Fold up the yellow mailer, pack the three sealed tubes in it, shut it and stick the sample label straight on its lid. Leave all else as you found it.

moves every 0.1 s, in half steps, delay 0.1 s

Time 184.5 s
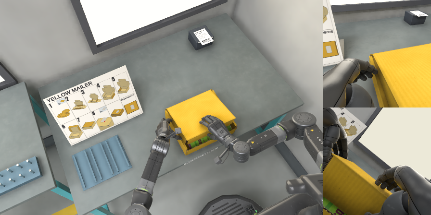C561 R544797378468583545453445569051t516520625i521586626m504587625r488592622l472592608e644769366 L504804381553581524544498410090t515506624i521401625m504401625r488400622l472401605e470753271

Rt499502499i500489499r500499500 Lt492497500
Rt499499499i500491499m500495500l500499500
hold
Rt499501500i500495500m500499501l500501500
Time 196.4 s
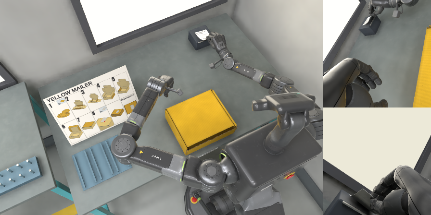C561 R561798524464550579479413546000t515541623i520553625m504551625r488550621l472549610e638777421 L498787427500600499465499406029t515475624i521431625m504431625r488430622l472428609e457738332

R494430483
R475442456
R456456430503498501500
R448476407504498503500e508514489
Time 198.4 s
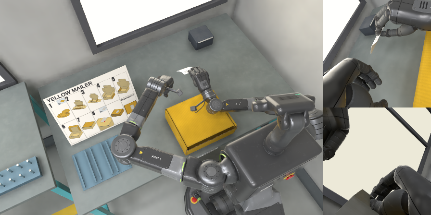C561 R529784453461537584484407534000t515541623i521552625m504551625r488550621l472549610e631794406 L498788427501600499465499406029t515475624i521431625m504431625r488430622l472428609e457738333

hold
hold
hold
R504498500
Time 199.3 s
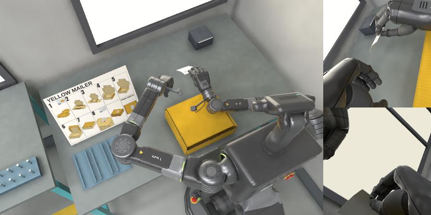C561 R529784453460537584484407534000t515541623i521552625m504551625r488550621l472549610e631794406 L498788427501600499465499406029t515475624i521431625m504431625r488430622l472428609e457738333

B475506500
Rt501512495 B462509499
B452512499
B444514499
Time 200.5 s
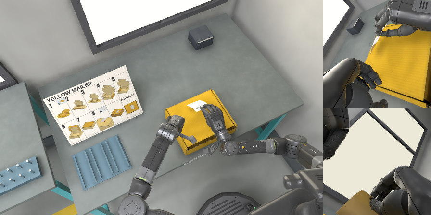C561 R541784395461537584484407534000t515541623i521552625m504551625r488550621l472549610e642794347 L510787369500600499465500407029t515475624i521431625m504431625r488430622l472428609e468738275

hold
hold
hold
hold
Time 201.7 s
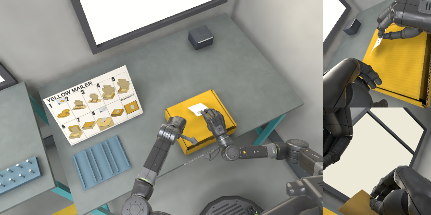C561 R541786393461537584484407534000t515541623i521552625m504550625r488550621l472549610e643794345 L511789373500600497461498408029t515475624i521431625m504431625r488430622l472428609e471739280

R504526489 L516514592495514504500
R508524483 L517514585495514504500
R511524482 L526516574497512504500
R510524484 L538514562499508503500
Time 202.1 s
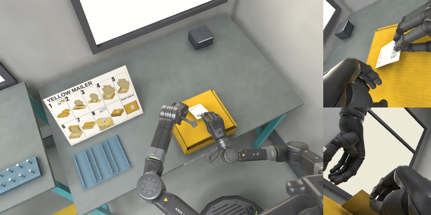C561 R542792392461537584484407534000t515541624i521552625m503550625r488550621l472549610e643796343 L514793392497600492452492412029t515475624i521431625m504431625r488430622l472428609e484741298

R508526483 L551514547e557500551
R506526484 L559514537
R504516489 L562514529
L557518524
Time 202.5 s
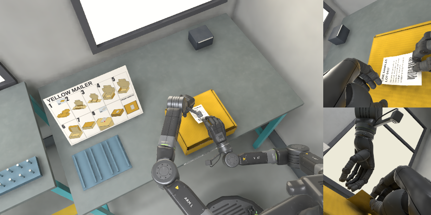C561 R543798388461537584484407534000t515541624i521552625m503550625r488550621l472549610e645798340 L524796403496600492449491414029t515475624i521431625m504431625r488430622l472428609e498742311

L535522514
L515528504500500500500
L501532497
L500530496
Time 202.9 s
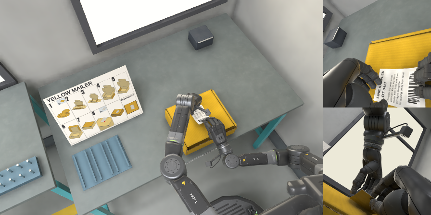C561 R543799388461537584484407534000t515541624i521552625m503550625r488550621l472549610e644798340 L531801406496600492449491414029t515475624i521431625m504431625r488430622l472428609e502744313

L500518496
L500514496
hold
Li500497501m500498501
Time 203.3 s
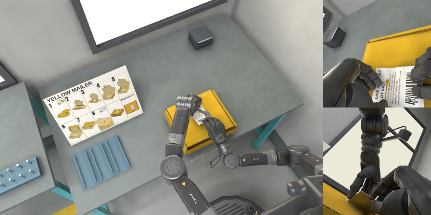C561 R543799388461537584484407534000t515540624i521551624m503551625r488550621l472549610e644798340 L531803406497600493449492414027t515475624i521433625m504432624r488430622l472428609e502746313

L497512495
Rt501507498i499496498m501497498 Li500496502m500497502
Rt501500500i500499500m500499500 Li500495502
Rt500499500i500501500m500501500r500501500l500501500 Lm500496502
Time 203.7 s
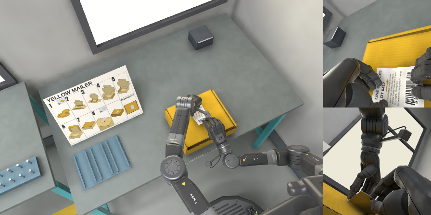C561 R543799388461537584484407534000t515540624i521551624m503551625r488550621l472549610e644798340 L531803406497600493449492414027t515475624i521433625m504432624r488430622l472428609e502746313

Rt500498500i500502500m500502500r500502500l500502500 Li501494501
Rt500498500i500503500m500503500r500503500l500503500
Rt500497500i500503500m500503500r500504500l500504500 Li501494501m500495501
Rt500490500i500509501m500511500r500508500l500510500 Li500493501
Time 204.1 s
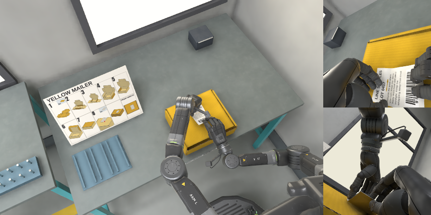C561 R543799388461537584484407534000t515538624i521553624m504553625r488552621l472551609e644798340 L531803406497600493449492414028t515475624i521433625m504432625r488430622l472428609e502746313

Rt500487500i500510501m500512500r500509500l499513500
Rt500488500i500509501r500510501l500510500
Rt500491499i500505500r499507501l500507500 Li500493501m499496502
Rr499505501l501505500
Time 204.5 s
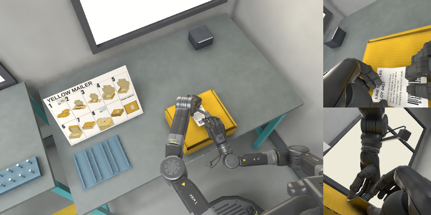C561 R543799388461537584484407534023t515526624i521563625m503564625r488561621l472563609e644798340 L531803406497600493449492414029t515475624i521432625m504431625r488430622l472428609e502746313

Rt500498500
Rt500501500r500501500 Li500492501m500495502
Rt500502500 Li501492502
Rt500503500 Li501492502
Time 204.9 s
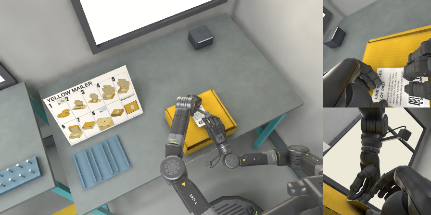C561 R543799388461537584484407534029t515521624i521565625m503566625r487566622l473568609e644798340 L531803406497600493449492414029t515475624i521432625m504431625r488430622l472428609e502746313

Rt500504500 Lm500495503
Li500492502
Rt500504500
R504498494 Li500492501m499495502
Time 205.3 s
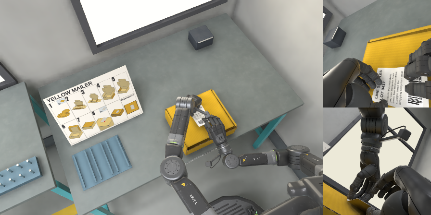C561 R543799388461537584484407534025t515525624i521565625m503566625r487566621l473568609e644798340 L531803406497600493449492414029t515475624i521431626m504431625r488430622l472428609e502746313

R509498482t500502501e509502500 Li500491501
R514498474t500502500
R517496466t499503500
R515494462 Lm500495502
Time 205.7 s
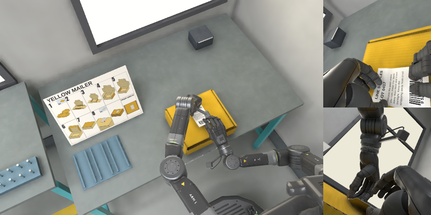C561 R545799386461537584484407534024t515526625i521565625m503566625r487566621l473568609e646799339 L531803406497600493449493414031t515476624i521430626m504430626r488430622l472428609e502746313

R514496463
R522490466 Lm500497501
R541478459 Li500495500m500498500
R558466453e553500495 Li500496500m501499500
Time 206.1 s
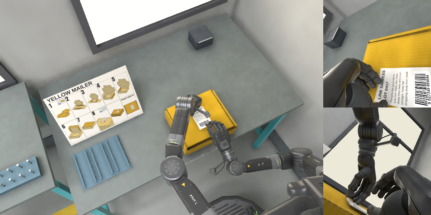C561 R549797378461537584484407534022t515528625i521565625m503566625r487566621l473568609e651801337 L531803406497600493449493414032t515476624i521428626m503429626r488430622l472428609e502746313

R569464455e562494495
R578466473495498498500e576484502 Li500497501
R586474500489494494500e594468512 Li500498501m500500501
R591478524485492492500e609450520
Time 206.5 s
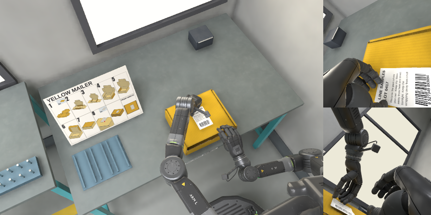C561 R561792371460539583484408535022t515528625i521565625m503566625r487566621l473568609e661799336 L531803406497600493449493414032t515476624i521428625m504429625r488430622l472428609e502746313

R596482535484490490500e615434519 Li500498501
R596484535482490491500e618422516 Li500499500
R595486533482490491500e615410510 Lm500500501
R592484532482490491500e611398501
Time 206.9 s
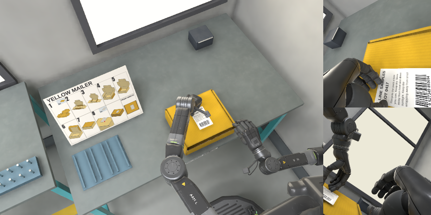C561 R580789376458550576475414544022t515528625i521565625m503566625r487566621l473568609e683787340 L531803406497600493449493414031t515476624i521429626m504430626r488430622l472428609e502746313

R592480532482490491500e608382494 Li500499501m500500501
R573482524486494493500
R536488512 Lm500499500
R508496503
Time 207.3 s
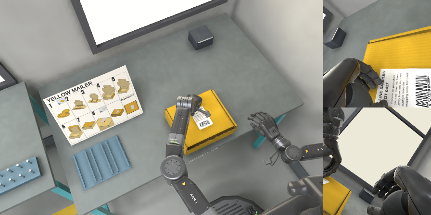C561 R597786382457561567468421552022t515528625i521565625m503566625r487566621l473568609e704766339 L531803406496600493449493414030t515476624i521430626m504431626r488430622l472428609e502746313

hold
hold
Lm500501499
Li500499500
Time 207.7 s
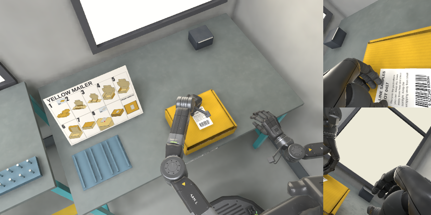C561 R599785382457561566468421552022t515528625i521565625m503566625r487566621l473568609e705765339 L531803406497600493449493414031t515476624i521430626m504430625r488430622l472428609e502746313

R496500500 Lm500501500
R494500501 Li500500501
hold
R497500499 Li500500501
hold
